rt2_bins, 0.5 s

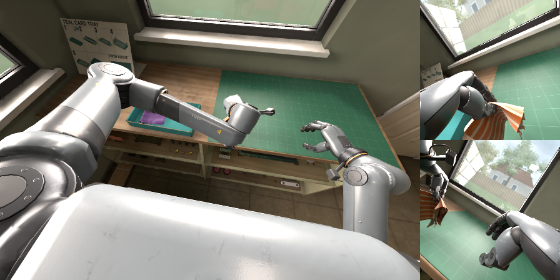R 446 -299 971, 45 26 -85, 85 16 50, 41, tips 17 18 123, 26 76 125, 6 76 125, -15 76 121. L 536 -27 955, 29 -10 -95, -87 -45 -22, 0, tips 16 -37 124, 24 -51 125, 6 -50 125, -13 -48 121. Base. Head 10 60. Camera 116 12 1423, 49 9 -87, 17 -98 0

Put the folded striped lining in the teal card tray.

0 128 128 128 128 128 128 146 128 128 128 128 128 128 128 128 128 128 128 128 137 144 133 120 148 161 254 128 128 128 128 128 128 128 128 128 128 128 128 128 128 128 128 128
